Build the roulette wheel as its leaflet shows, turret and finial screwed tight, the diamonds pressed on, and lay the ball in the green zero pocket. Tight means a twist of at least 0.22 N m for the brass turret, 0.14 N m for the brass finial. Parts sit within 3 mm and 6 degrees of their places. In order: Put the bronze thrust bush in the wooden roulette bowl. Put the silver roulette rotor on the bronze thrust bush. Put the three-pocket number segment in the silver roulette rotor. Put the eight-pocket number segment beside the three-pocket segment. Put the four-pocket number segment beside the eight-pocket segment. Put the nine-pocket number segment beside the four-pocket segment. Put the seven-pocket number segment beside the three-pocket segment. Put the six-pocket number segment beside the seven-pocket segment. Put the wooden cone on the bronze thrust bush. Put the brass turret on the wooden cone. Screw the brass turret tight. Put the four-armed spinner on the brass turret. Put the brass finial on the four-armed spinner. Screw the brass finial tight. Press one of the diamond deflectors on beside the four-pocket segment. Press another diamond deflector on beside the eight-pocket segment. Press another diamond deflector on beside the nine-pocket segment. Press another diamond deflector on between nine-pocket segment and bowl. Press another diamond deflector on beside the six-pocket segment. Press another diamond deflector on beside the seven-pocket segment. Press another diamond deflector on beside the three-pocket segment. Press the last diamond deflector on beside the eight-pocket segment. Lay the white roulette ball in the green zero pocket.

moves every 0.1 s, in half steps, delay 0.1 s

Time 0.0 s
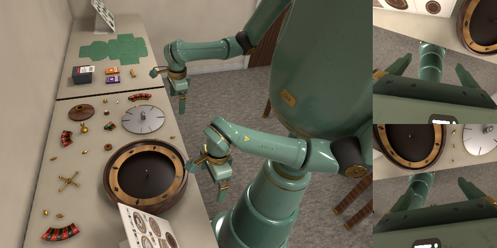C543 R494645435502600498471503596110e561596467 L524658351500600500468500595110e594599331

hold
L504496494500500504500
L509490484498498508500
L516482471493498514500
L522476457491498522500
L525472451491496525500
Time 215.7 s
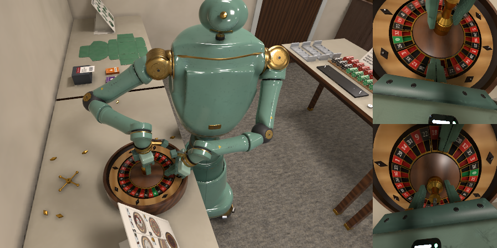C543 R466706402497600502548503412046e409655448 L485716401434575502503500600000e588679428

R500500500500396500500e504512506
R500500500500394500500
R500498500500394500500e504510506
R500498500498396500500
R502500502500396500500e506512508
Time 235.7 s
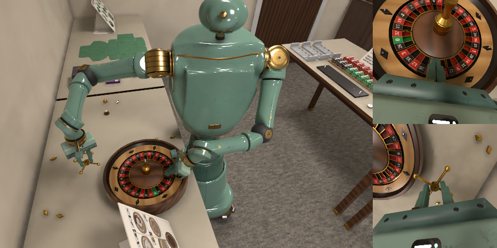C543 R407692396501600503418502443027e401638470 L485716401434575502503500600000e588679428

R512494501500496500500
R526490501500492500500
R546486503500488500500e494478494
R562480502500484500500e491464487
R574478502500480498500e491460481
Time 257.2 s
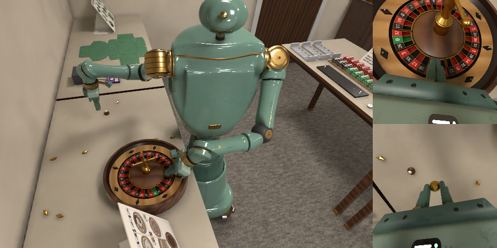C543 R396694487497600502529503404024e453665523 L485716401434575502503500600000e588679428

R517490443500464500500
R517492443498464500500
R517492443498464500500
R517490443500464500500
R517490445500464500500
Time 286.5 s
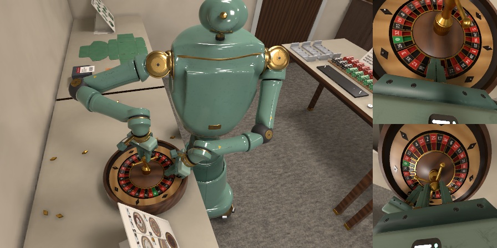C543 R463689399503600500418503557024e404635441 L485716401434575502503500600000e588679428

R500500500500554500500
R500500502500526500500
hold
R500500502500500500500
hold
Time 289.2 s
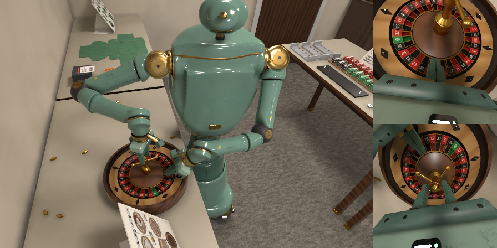C543 R466690400499600503476503403034e404638442 L485716401434575502503500600000e588679428

R500500500500396502500
R500500500500398500500
R500500502500398500500e502514504
R500500500500398500500
R500500500500398500500
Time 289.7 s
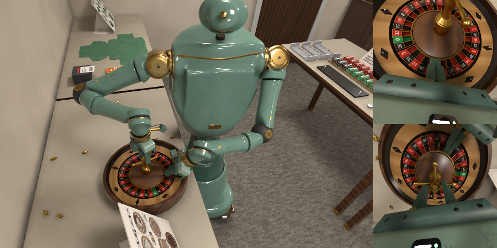C543 R466690402497600501560503420034e405642442 L485716401434575502503500600000e588679428

R500498500500396500500
R502498502500398500500e504518506
R502500502500398500500
R500500500500398500500
R500498500500396500500e506522506
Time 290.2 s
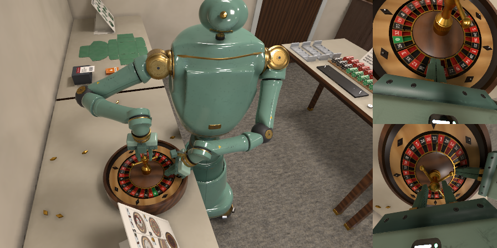C543 R464690403497600498599503513034e406646443 L485716401434575502503500600000e588679428

R500498502500398500500
R500500502500398500500
R500500500500404500500e510528507
R500500500500418500500
R500500500500442500500
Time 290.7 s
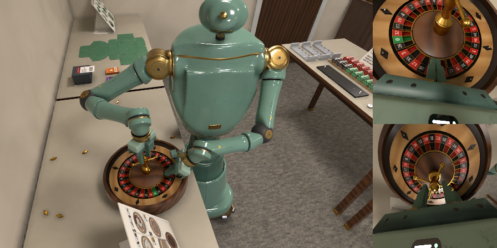C543 R462689403500600497556503583034e408652445 L485716401434575502503500600000e588679428

R502498500500472500500
hold
R500500502500500500500
hold
hold
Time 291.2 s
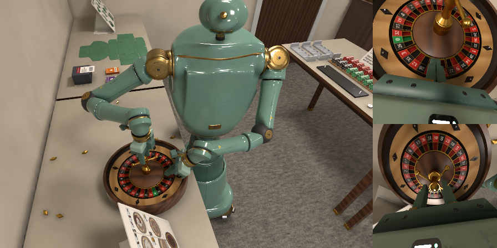C543 R462690402501600497531503595034e409654445 L485716401434575502503500600000e588679428

hold
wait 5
R500500500500500500494
hold
R500500500500500500494
hold
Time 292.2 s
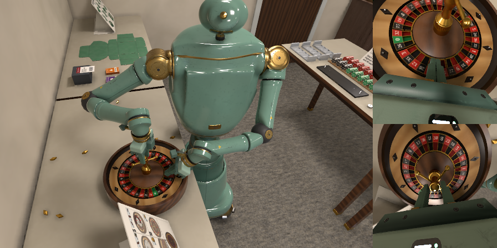C543 R462690402501600497532503595025e409654445 L485716401434575502503500600000e588679428

R502498500500500500494
hold
hold
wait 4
R500498500500518500500
R500498500500542500500
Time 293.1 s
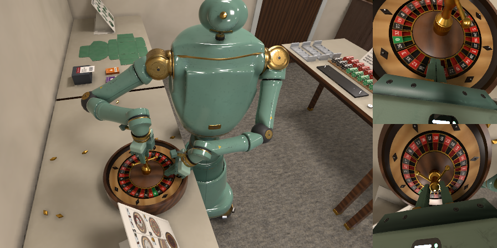C543 R462690402501600497532503595025e409654445 L485716401434575502503500600000e588679428

R500500500500564500500e494486500
R500500500500584500500
R500500500500594500500
R502500500500596500500e492482496
R502500500500596500500
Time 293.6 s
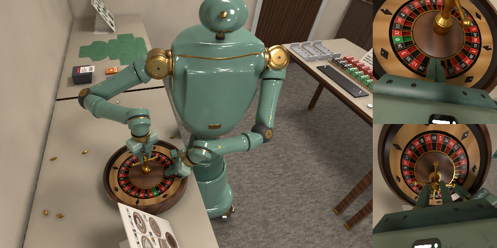C543 R463690403499600497582502557025e407649444 L485716401434575502503500600000e588679428

R500500500500594500500
R500500500500594500500e494486496
R500500500500596500500
R500500500500596500500
R500500500500596500500
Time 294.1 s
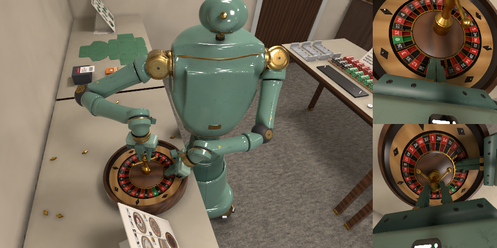C543 R465690403497600499596503471025e405644443 L485716401434575502503500600000e588679428

R500500500500596500500
R500500500500598500500e500494498
R500500500500596502500
R500500500500596500500
R500500500500596500500
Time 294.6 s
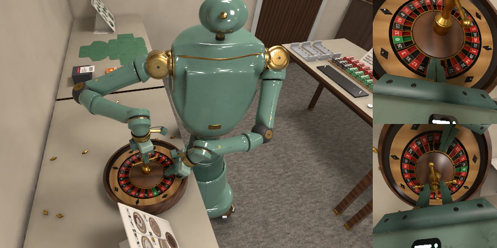C543 R466690402497600502537503407025e405641442 L485716401434575502503500600000e588679428

R500500500500596500500
R502500500500596500500
R502500500500596500500
R502500500500596500500
R500500500500596500500
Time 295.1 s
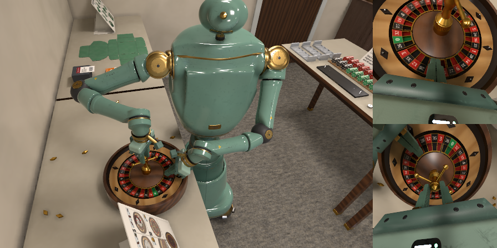C543 R466690400499600503450503414025e404638441 L485716401434575502503500600000e588679428

R500500500500598500500
R500500500500596500500e500500502
R502500500500596500500
R502500500500596500500
R502500500500596500500
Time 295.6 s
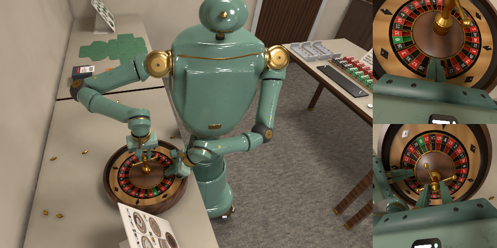C543 R464690399502600503403503477025e404637441 L485716401434575502503500600000e588679428

R500500500500596500500
R500500500500596500500
R502500500500596500500
R502500500500584500500
R502500500498568500500
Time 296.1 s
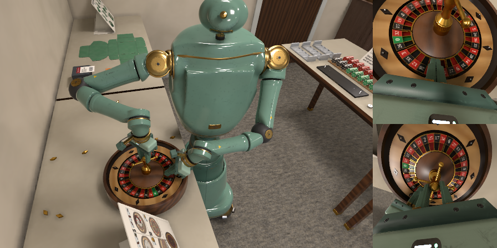C543 R462690400503600500428502569025e404635441 L485716401434575502503500600000e588679428

R502500500498544500500
R502498500500518500500
hold
hold
R500500500500500500514
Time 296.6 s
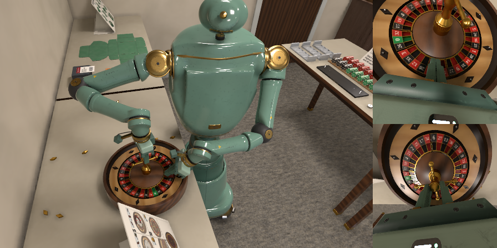C543 R462690400503600499455502589025e404635440 L485716401434575502503500600000e588679428

R500498500500500498510
hold
hold
hold
hold
hold
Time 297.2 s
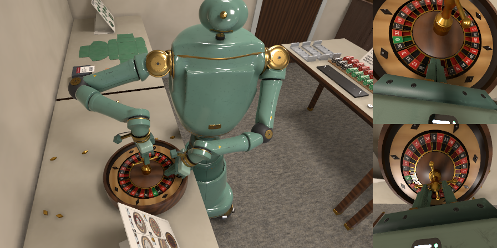C543 R462690400504600499455503589035e403634441 L485716401434575502503500600000e588679428

R502500502500482502500
R502500502500456502500
R500500500500430500500
R500500500500410500500
R500500502500400500500e500510504
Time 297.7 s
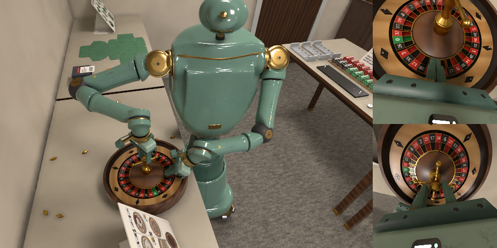C543 R462690399503600500425502566035e404635441 L485716401434575502503500600000e588679428

R500498500500396500500
R500498500500396500500
R500500500500398500500
R500500502500398500500
R500500500500398500500
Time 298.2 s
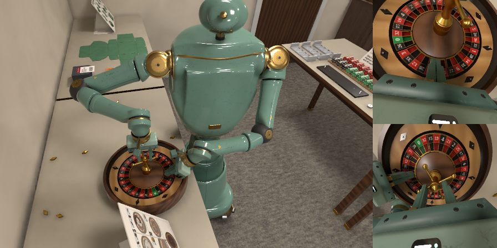C543 R464690399502600503403503475035e404637441 L485716401434575502503500600000e588679428

R500498500500396500500
R500498502500396500500e502512502
R500500502500398500500
R500500500500398500500
R500498500500398500500
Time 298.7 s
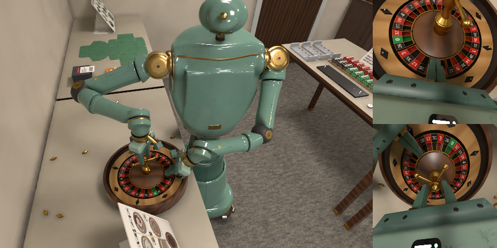C543 R466690400499600504465503406035e404639442 L485716401434575502503500600000e588679428

R500500502500396500500
R500500502500396500500
R500498500498398500500e504514504
R502498500498398500500
R502500500500396500500
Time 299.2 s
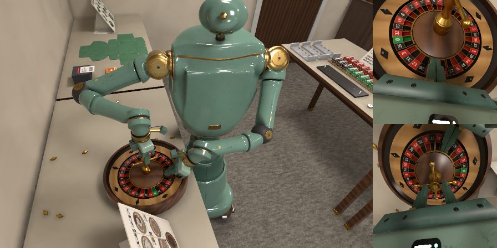C543 R466690402497600501558503418035e405641442 L485716401434575502503500600000e588679428

R500500500500396500500
R500500500500398500500e504514506
R500498502500398500500
R500498502500398500500e506520506
R500500500498396500500
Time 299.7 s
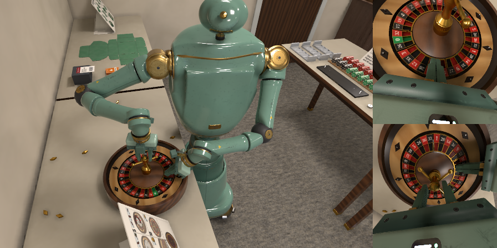C543 R464690403497600498600503501035e406644443 L485716401434575502503500600000e588679428

R502500500498396500500
R502500502500398500500e508524504
R500500502500398500500
R500500500500410500500
R500500500500428500500e510520505
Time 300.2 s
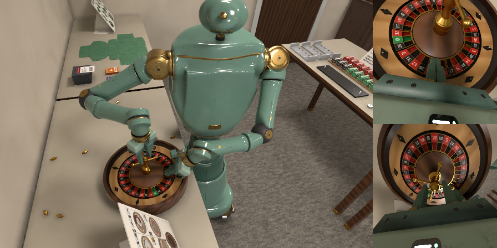C543 R462690403500600497556503583035e407651445 L485716401434575502503500600000e588679428

R500498500500454500500
hold
hold
hold
hold
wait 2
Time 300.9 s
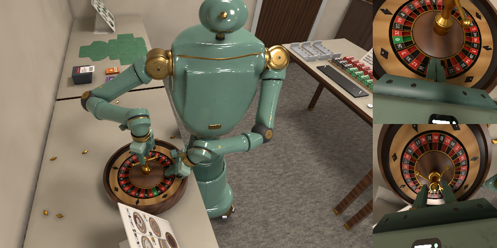C543 R462690402501600497532502595035e409653445 L485716401434575502503500600000e588679428

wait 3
R500500502500500500494
hold
R500500500500500500494
hold
R502500500500500500494
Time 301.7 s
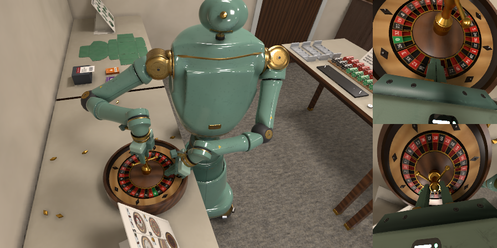C543 R462690402501600497532502595025e409653446 L485716401434575502503500600000e588679428

hold
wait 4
R500500500500504500500
R500500500500524500500
R502500500500548500500
R502500500500570500500e494486496
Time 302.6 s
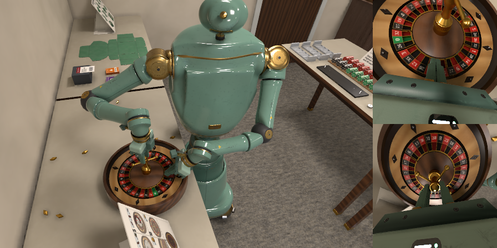C543 R462690402501600497539502592025e408652445 L485716401434575502503500600000e588679428

R500500500500582500500
R500500500500588500500
R500500500500590500500e494482496
R500500500500590500500
R500500502500590500500
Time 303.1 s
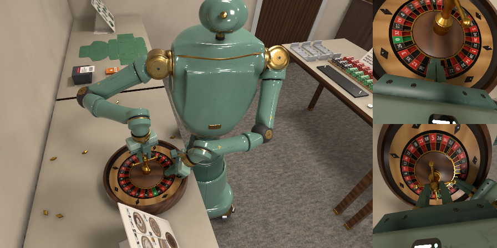C543 R463690403499600497592502540024e406647444 L485716401434575502503500600000e588679428

R500500500500590500500
R500500500500590500500e498492494
R500500500500590500500
R500500500500590500500
R500500500500590500500
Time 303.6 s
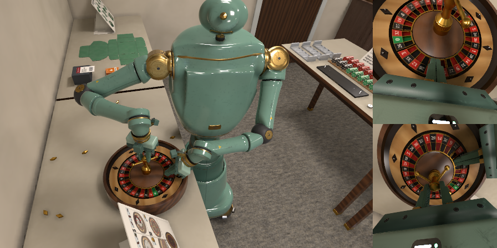C543 R465690403497600499591502458024e405643443 L485716401434575502503500600000e588680428

R500500502500586500500
R502500502500574500500
R502500500502556500500
R500500500502530500500
R500500502500510500500
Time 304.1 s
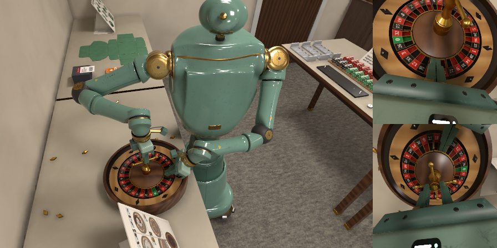C543 R466690402497600502541503409024e405640442 L485716401434575502503500600000e588680428

hold
hold
R502500500500534500500
R502500500500568500500
R502500500500580500500e502500502
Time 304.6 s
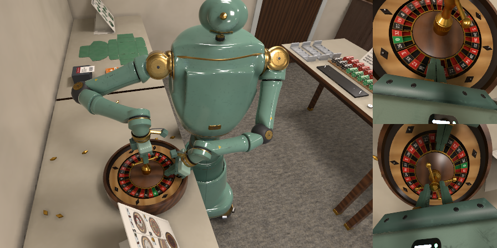C543 R466690401497600502527503404024e404640442 L485716401434575502503500600000e588680428

R502500500500574500500
R500500502500546500500
R500500500500518500500
hold
hold
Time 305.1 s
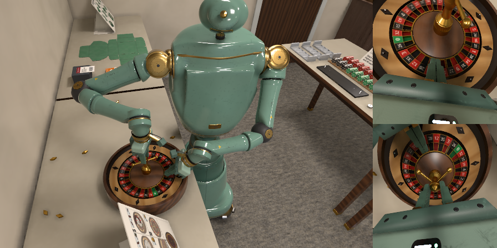C543 R466690400498600503477503403025e405639442 L485716401434575502503500600000e588679428

R500500500500508500500
R500500500500514500500
R500500500500516500500
R500500500500516500500
R500500500500512500500
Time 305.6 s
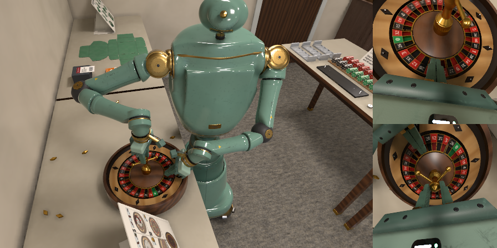C543 R466690400499600504470503405025e405639442 L485716401434575502503500600000e588679428

hold
hold
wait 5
R500500500498500500490
hold
hold
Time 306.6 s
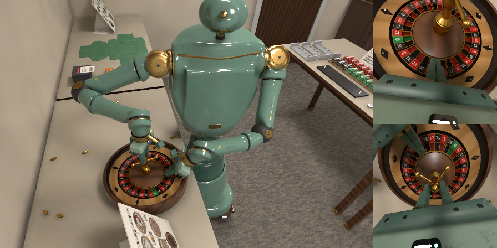C543 R466690400499600503465503406025e404639442 L485716401434575502503500600000e588679428

R500500500500502500500
R500500500500508500500
R500500500500514500500
R500500500500518500500
R500500500500518500500
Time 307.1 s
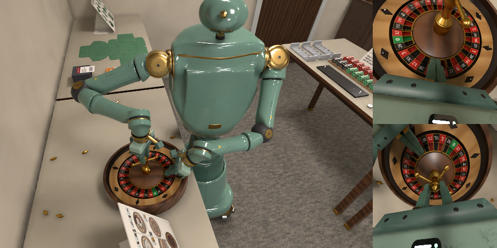C543 R466690400499600504460503408024e404639442 L485716401434575502503500600000e588679428

hold
hold
hold
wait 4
R500500500500502500515 L500500502500500502514
R500500500500502500508 L500500502500500502507
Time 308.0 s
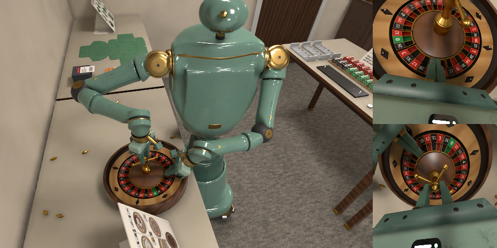C543 R466690400499600504455503411025e404638442 L485716401434575502503500600000e588679428

hold
hold
L502498500
hold
R500498502
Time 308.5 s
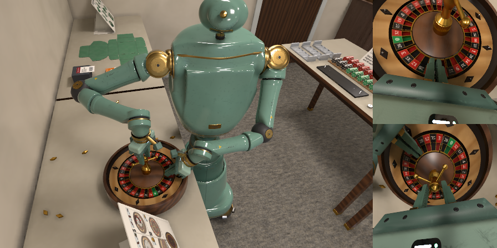C543 R466690400499600504454503411033e404639442 L485716401433574502503500600005e588679428

R500494502 L500494500
R500488502 L500488500
R500480500 L500482500
R502474500 L500474500
R502470502 L500462500
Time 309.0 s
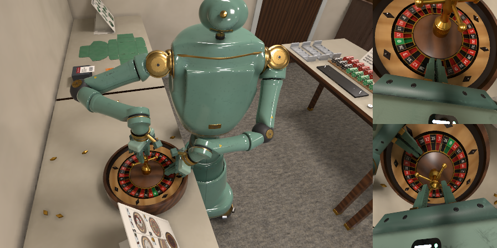C543 R466687400500600504454503411033e404637441 L485713401433574502503500600005e588678428

R500468502 L500456500
R500478500 L500468502
R500492500 L500488502
hold
hold
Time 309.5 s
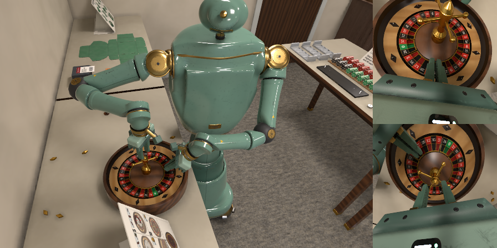C543 R466682400499600504454503411033e404635440 L485706401433574502503500600005e589676425

hold
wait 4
R488500505498498500500 L504492500
R473502510498494500500 L510484499
R451502517500490500500 L518472499500500498500
R433504522500484500500 L526464499
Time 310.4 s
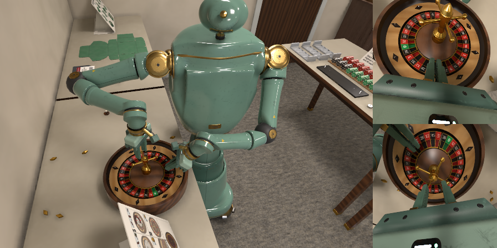C543 R462682401500600503457503410033e402630444 L486704400433575502503500600005e590676424

R419504523500480500500 L542466502
R408504527498480500500 L560472505
R406506531498480498500e520394565 L572480508
R408510535500480498500 L578488510
R408518539500478500500 L578494510
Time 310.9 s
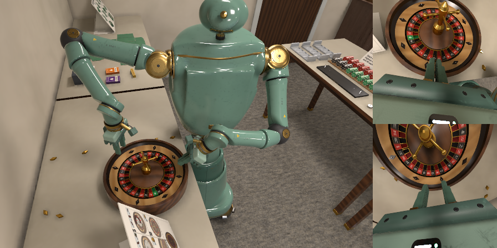C543 R439685409499600503473502404033e402595460 L501696401434575502503500600005e602674422

R411526543500476500500 L580494511e571500520
R417530545500476500500 L577496512502500498500
R417532547500476502500 L578496510
R415532547500478502500 L580496509
R417534545500478500500e499510526 L580496511
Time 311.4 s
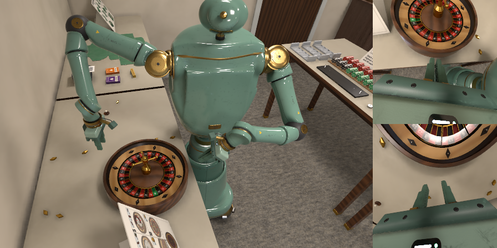C543 R415692422499600502495502400033e405588471 L522695404434575502503500600005e622673427

R415534545500478500500 L576496510
R417534545500478502500 L570494510
R425530544500476502500 L564496510
R436528536500476502500 L558496507
R448532529500484502500 L550496507e540488530
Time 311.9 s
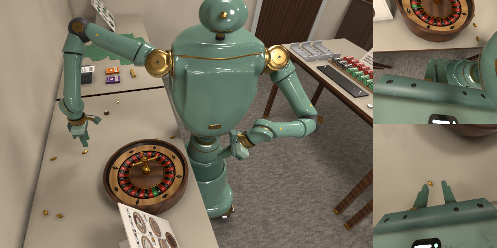C543 R394702434499600502515502401033e404592477 L541693406434575502503500600005e640669435

R461540522 L544498507
R477542513 L536498504
R492540506 L528498504500500500500
R500532502 L522500501
R500520500 L516500501
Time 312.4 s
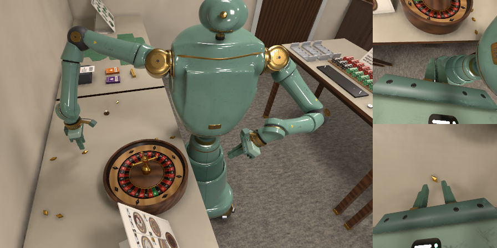C543 R386712438498600502520502402033e402599475 L551693407434575502503500600005e649665441

R500510500 L508498500
hold
hold
hold
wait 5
R500506500500498500493
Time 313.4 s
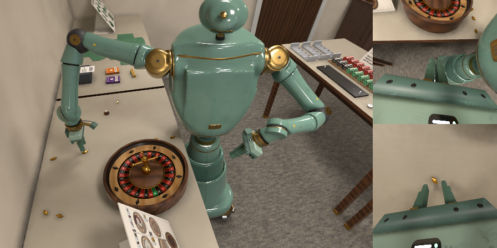C543 R386714438498600502520502402033e401601474 L553692407434575502503500600005e650664443

R500516500
R500526500
R500530502502502500500
R500530502
R500526500
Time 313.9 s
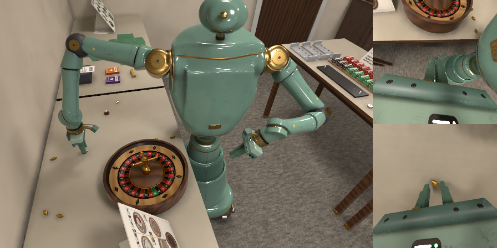C543 R386720438498600502520503402026e400604471 L553692407434575502503500600005e650664443

R500518500
R498512500
R500506502
hold
hold
